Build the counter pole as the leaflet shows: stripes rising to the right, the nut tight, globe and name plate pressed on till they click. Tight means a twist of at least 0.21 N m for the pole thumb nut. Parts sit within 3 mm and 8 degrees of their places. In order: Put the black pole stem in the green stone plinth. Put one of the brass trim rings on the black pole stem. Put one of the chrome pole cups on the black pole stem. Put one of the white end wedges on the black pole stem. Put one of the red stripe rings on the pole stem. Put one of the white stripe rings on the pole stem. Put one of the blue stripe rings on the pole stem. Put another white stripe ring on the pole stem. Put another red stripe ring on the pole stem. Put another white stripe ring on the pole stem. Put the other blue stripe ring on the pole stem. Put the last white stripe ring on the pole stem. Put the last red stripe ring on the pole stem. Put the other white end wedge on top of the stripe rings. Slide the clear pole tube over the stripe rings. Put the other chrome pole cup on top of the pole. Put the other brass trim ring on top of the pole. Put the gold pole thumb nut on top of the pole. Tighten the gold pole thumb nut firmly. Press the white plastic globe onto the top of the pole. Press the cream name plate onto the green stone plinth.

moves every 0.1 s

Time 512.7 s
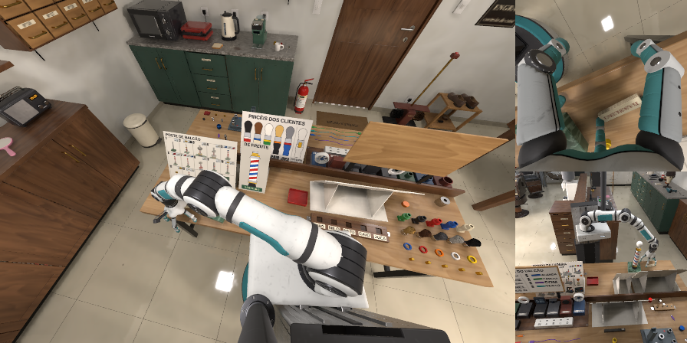C557 R396728329499600491502509600149t500420647i575476647m551565646r449567646l426476647e468600300

Rr506498500
R500499499500500500500i501499500m494500500r507498501
Rm493500501r507498501l499500500
Rm492499501r508498501
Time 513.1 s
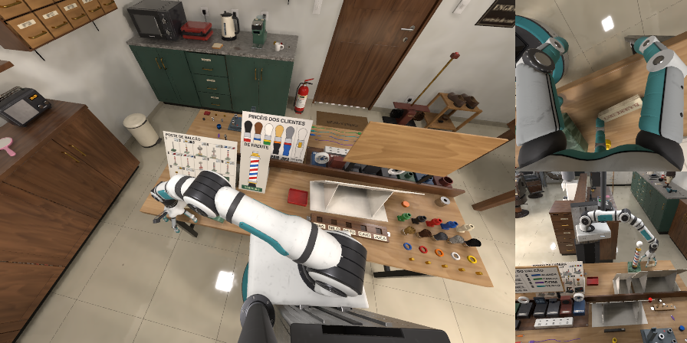C557 R396728328499600491502509600150t500419647i577475647m551567645r449566645l423475646e468600300

hold
R501496500m491499502r509498502
R502493499m490498502
R504486498r510498502
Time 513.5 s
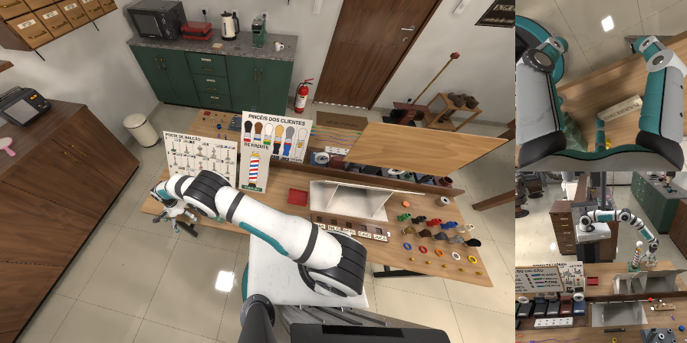C557 R396727328499600491502509600150t500419647i577475647m551567645r449566645l423475646e468599300

R507481497501502500500m489497502r511498502
R517479494502505500500
R529480490502508500500m488497502r512498503
R539483486503510500500
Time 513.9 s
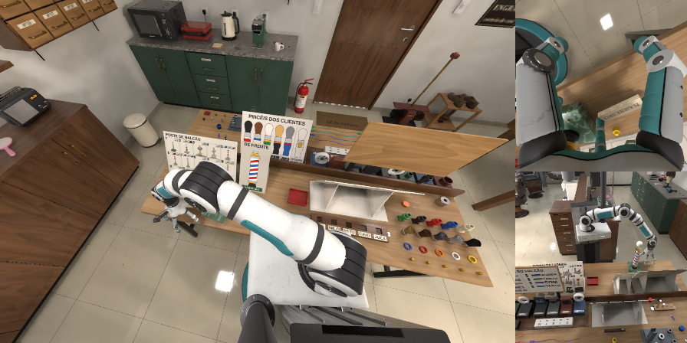C557 R403719326499600493509507599149t500419647i577475647m551567645r450566646l423475646e471586299

R545486483504512499500m487496503r513497503
R548489482504513499500m486496503
R547490483504514499500r514497502
R542492485504512498500m485496502r515497502
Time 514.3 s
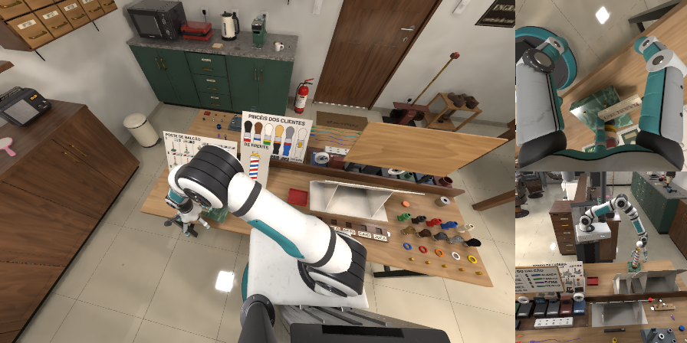C557 R422715320498600499528501596149t500419647i577475647m550566646r450566647l423475646e478569295

R534496487503509498500m485496502
R522501492502506499500m484496502r516497502
R512505496
R505505498500501499500m484496502r517497501
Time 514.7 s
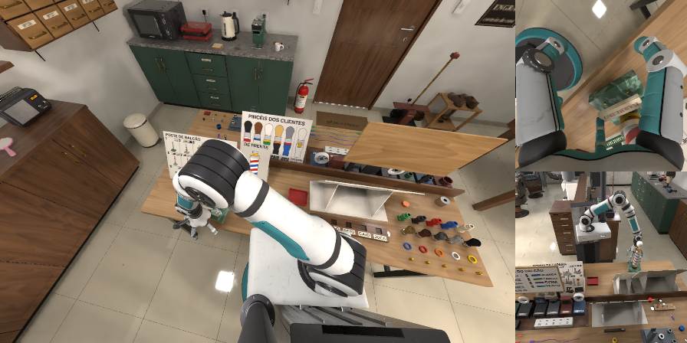C557 R432715316499600503537498593149t500419647i577475647m550566646r450566646l423475646e480564293

R502504499m483496502
R501502500r518497501
Rm482496502
Rr519497502
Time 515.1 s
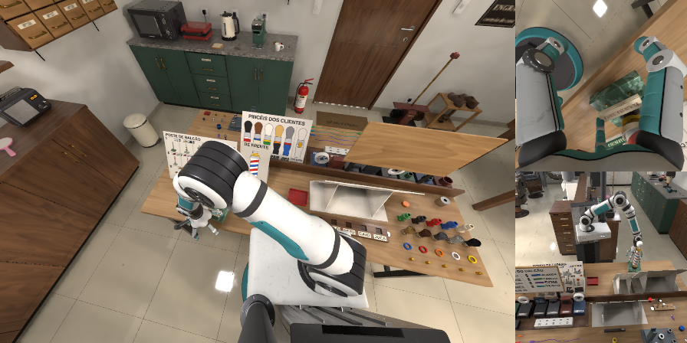C557 R433716316500600502537498593148t500419647i577475647m550566646r450566646l423475646e480565293

Rm481496502
Rr520497502
Rm480495502
Rr521497502
Rm479495502
Rr522496502
Rm478495502r523496502
hold
R501501499r524496502
R500503499m477495502
R500505500r525496502
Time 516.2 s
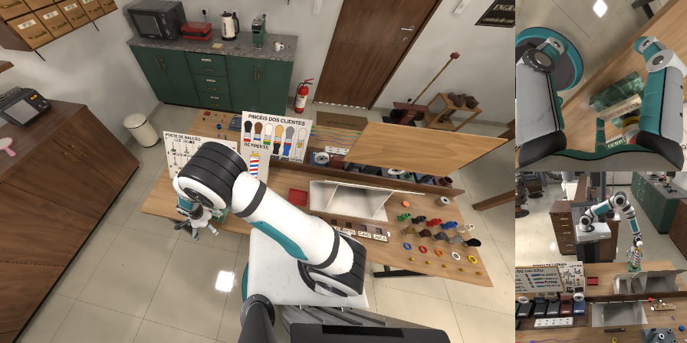C557 R433717316500600502537498593148t500419647i577475647m550566646r450566646l423475646e479566293

R501506500m476495502
R501507500r526496503
R501506499m475495502
R501504499
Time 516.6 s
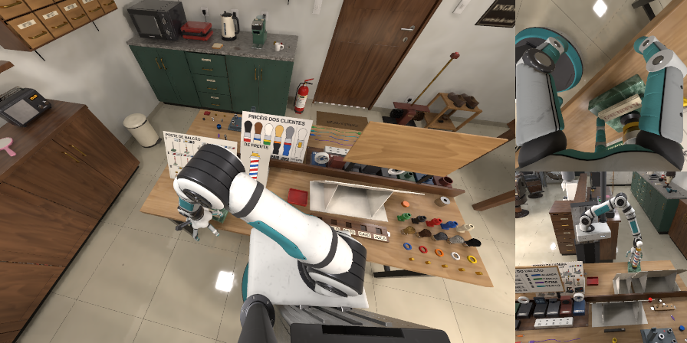C557 R433721316500600502537498593149t500419647i577475647m550566646r450567646l423475646e478568294

Rm474495502r527494502
hold
Rr528494501
Rm473495501
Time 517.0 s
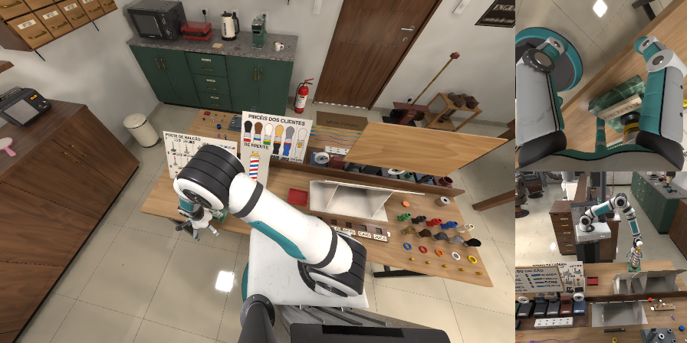C557 R433721316500600502537498593148t500419647i577475647m550566646r450566647l423475646e478569294

Rr529494501
Rm472495501
Rm471494501
Rr529494501
Rm470494502r530494501
hold
R501500499
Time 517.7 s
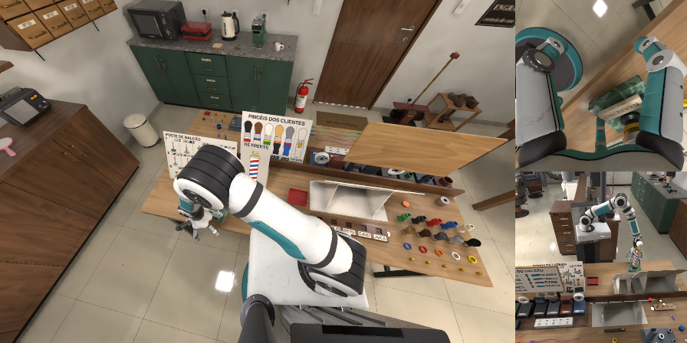C557 R433721316500600502537498593148t500419647i577475647m550566646r451566646l423475646e478569294

R501501499m469494501r531494500
R502501501m468493501
R502501503
R501500501m467493501r531495500
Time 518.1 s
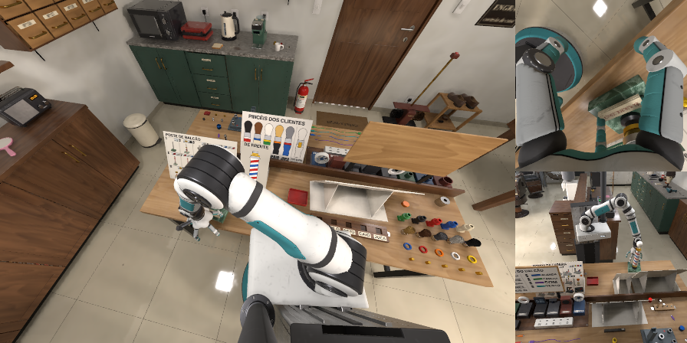C557 R433722316500600502537498593145t500419647i577475647m547566646r454565647l423475646e478569294

R499500498
R500500498
R502500501r528495501
R503500501m471493501
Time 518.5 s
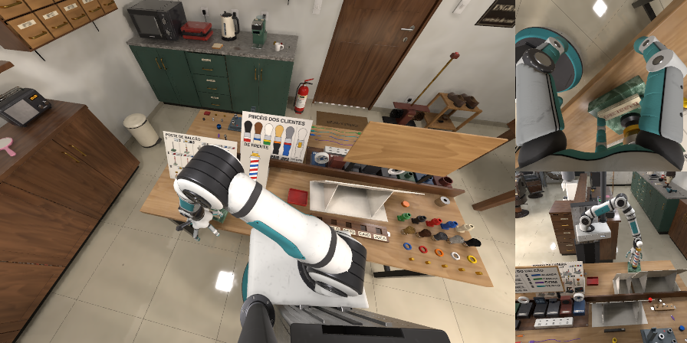C557 R433722316500600502537498593145t500419647i577475647m546566647r453566646l423475646e477570295

R501500498m478495502r522496502
R500500499r522496502
Rm484496502r517496502
hold
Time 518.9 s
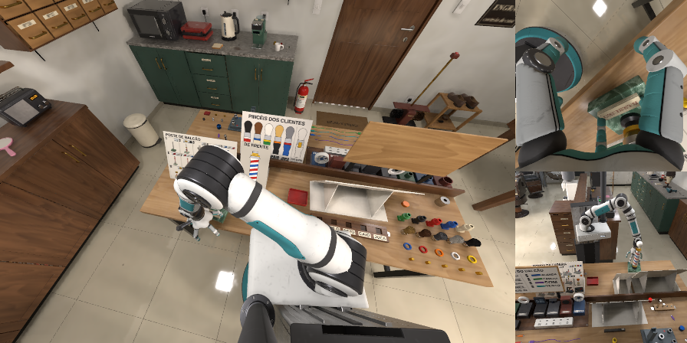C557 R433722316500600503537497593147t500419647i577475647m547566647r452567646l423475646e477570294

R501501499m484496501r517495502
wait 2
Rr517495502
hold
Rr518494502
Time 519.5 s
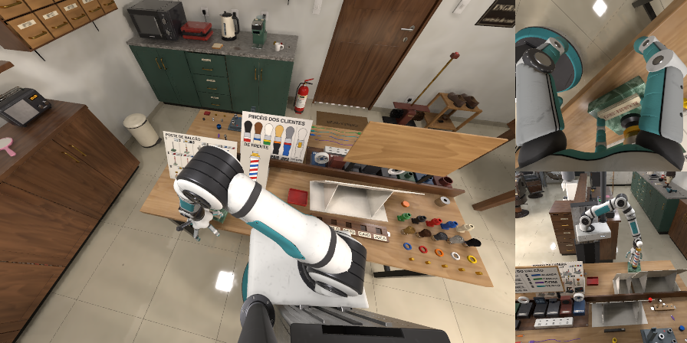C557 R433722316501600503537497593148t500419647i577475647m549565646r451566646l423475646e477570294

hold
Rr519494502
Rr520494502
hold
Rm480497502r521493503
Rr522493503
hold
Rm479496503r523493503
R500500500m478496502
Rr524492502
Rr525492502
Rm477496502
Rr526492502
Rt500496500i503499500m479500503r524495504l497499501
R500500498t500494500i506498500m480503503r522498504l494498500
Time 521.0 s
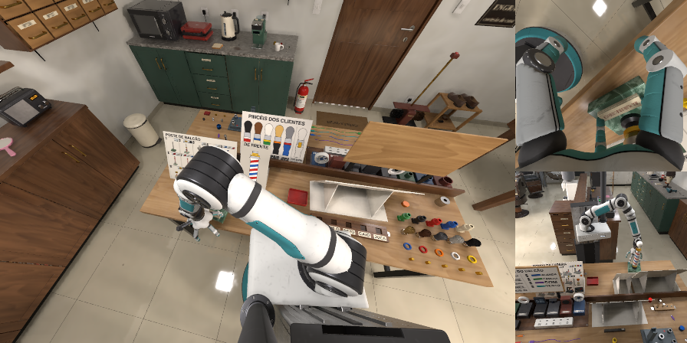C557 R433723316501600503538497593151t500417647i579474647m550566647r450567646l421474647e477570294

R499500497t500497500i503499500m479501503r524496504l498499500
R499500497t500496500i503499500m481503503r523498504l497499500
R500500498t500499500m481501502r523496504
Rt500495499i504499499m484504502r521498504l495498499
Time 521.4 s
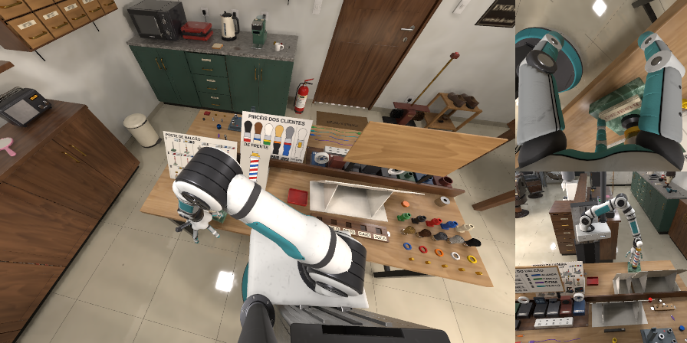C557 R432722315501600503538497593158t500412647i584473647m549571648r449572647l416473647e477570294

R501500499t500493498i507498498m487507500r518501503l493498498
Rt500490495i509497495m491510497r514505500l491497495
Rt500493496m493510496r512505499l493498496
Rm494510496r511505499
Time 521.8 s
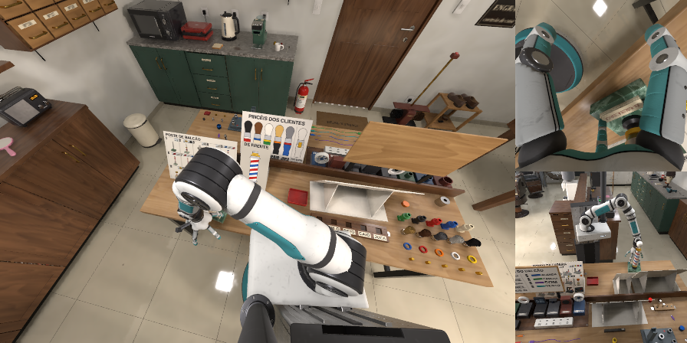C557 R432723315501600503538497593158t500403642i592470643m551577645r449575646l408470643e477570294

Rm495509497r509505499
Rm495508498r508505499
Rm497505498r507506498
Rm499501499r506506498
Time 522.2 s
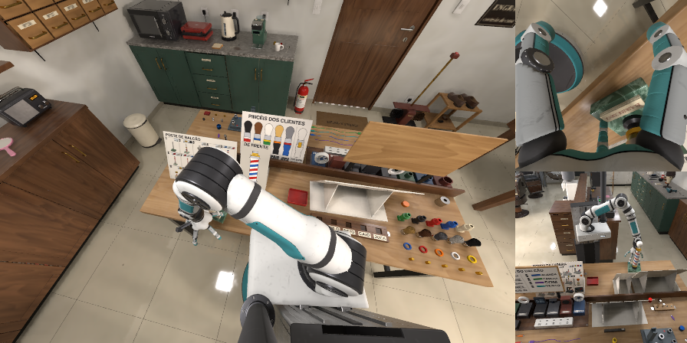C557 R432723315501600502538498592158t500402642i593470642m548586642r451578644l407470642e477570294

Rm503498500r504507498
Rm506496500r503506498
Rm507495501r501505498
Rm507495501r500503499
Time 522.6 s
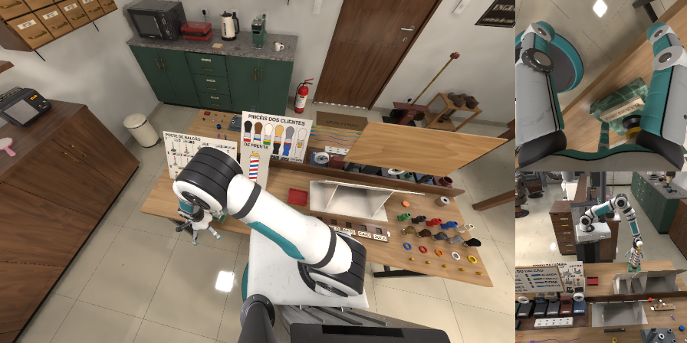C557 R432723315500600502538498592158t500402642i593470642m555582642r450585642l407470642e477570294

Rr499501499
Rr499499500
Rr498498500
R501498499r498497501
R500495497r495495501
